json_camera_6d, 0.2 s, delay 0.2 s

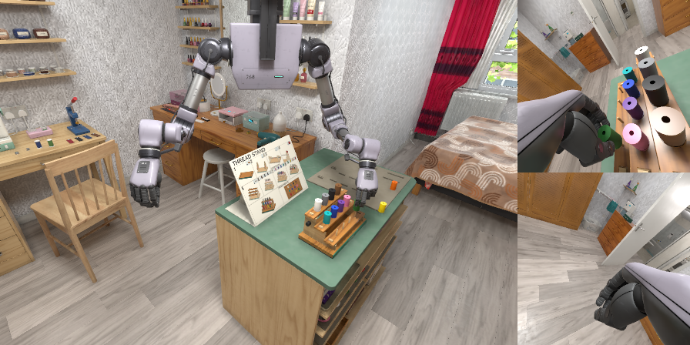R -327 93 843, -1 87 50, -1 50 -87, 3, tips 15 37 125, 21 56 125, 5 55 125, -12 57 122, -30 57 109. L 407 118 1090, -1 87 49, 23 -48 85, 21, tips 15 -30 124, 22 -67 125, 5 -65 125, -12 -43 56, -28 -40 51. Base. Camera 1510, 2 -87 -49
{"right": {"position": [-0.327, 0.093, 0.843], "rotation": [1.000, 0.019, -0.006, -0.015, 0.497, -0.868], "gripper": 0.003, "thumb": [0.015, 0.037, 0.125], "index": [0.021, 0.056, 0.125], "middle": [0.005, 0.055, 0.125], "ring": [-0.012, 0.057, 0.122], "little": [-0.030, 0.057, 0.109]}, "left": {"position": [0.407, 0.118, 1.090], "rotation": [-0.973, -0.123, 0.197, 0.232, -0.478, 0.847], "gripper": 0.021, "thumb": [0.015, -0.030, 0.124], "index": [0.022, -0.067, 0.125], "middle": [0.005, -0.065, 0.125], "ring": [-0.012, -0.043, 0.056], "little": [-0.028, -0.040, 0.051]}, "base": [0.000, 0.000, 0.000]}

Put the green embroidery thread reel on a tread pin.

{"right": {"position": [-0.327, 0.093, 0.843], "rotation": [1.000, 0.019, -0.006, -0.015, 0.497, -0.868], "gripper": 0.004, "thumb": [0.014, 0.038, 0.124], "index": [0.021, 0.056, 0.125], "middle": [0.005, 0.056, 0.125], "ring": [-0.012, 0.057, 0.122], "little": [-0.030, 0.057, 0.109]}, "left": {"position": [0.409, 0.131, 1.098], "rotation": [-0.972, -0.145, 0.185, 0.231, -0.453, 0.861], "gripper": 0.006, "thumb": [0.016, -0.037, 0.122], "index": [0.022, -0.063, 0.124], "middle": [0.005, -0.060, 0.123], "ring": [-0.012, -0.043, 0.056], "little": [-0.027, -0.039, 0.051]}, "base": [0.000, 0.000, 0.000]}
